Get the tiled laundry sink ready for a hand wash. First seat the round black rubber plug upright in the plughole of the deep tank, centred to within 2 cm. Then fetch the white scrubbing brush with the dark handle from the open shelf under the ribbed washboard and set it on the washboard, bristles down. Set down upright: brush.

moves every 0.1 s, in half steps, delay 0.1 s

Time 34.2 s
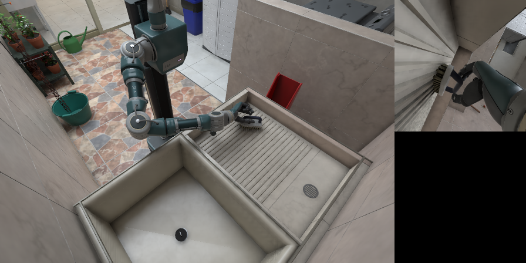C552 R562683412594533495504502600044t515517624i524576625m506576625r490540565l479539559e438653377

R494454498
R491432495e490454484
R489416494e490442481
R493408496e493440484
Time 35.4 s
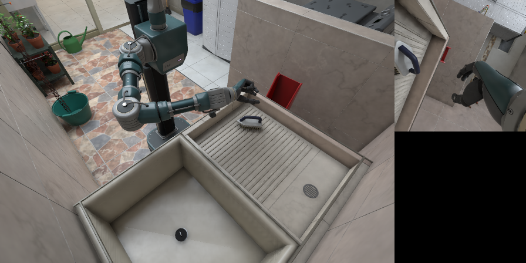C552 R560648410594533495504502600044t515517624i524576625m506576625r490540566l479539559e436630371

hold
hold
hold
hold
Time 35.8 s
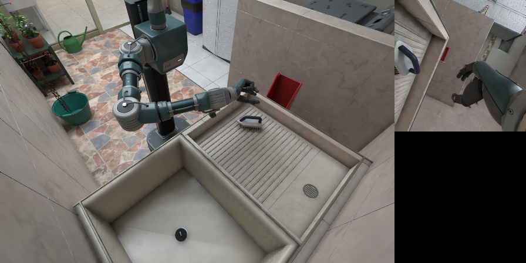C552 R560648410594532495504502600044t515517624i524576625m506576625r490540566l479539559e436630371

hold
hold
hold
hold
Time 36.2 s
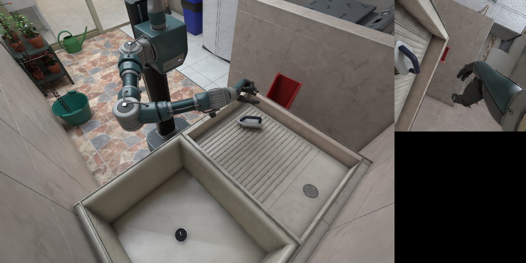C552 R560648410594532495504502600044t515517624i524576625m506576625r490540566l479539559e436630371

done
